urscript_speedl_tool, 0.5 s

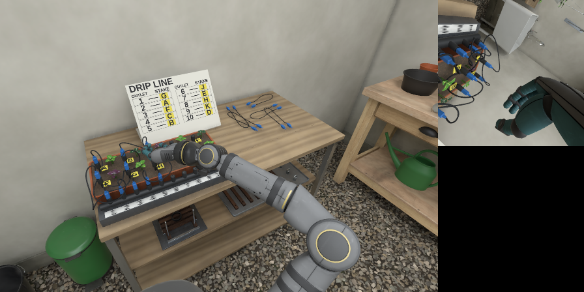R -191 445 547, -45 24 86, -89 1 -46, 20, tips 13 23 105, 17 55 105, 4 55 105. Base. Camera 1544, 0 63 78, 100 0 0

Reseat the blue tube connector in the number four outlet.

speedl(in_tool([0.072, 0.016, -0.038, -0.09, -0.11, 0.04]), a=5)
rq_move(195)
set_thumb([0.000, 0.003, 0.000])
set_index([0.000, -0.004, 0.000])
set_middle([0.000, 0.000, 0.000])
set_base([0.000, 0.000, 0.000])
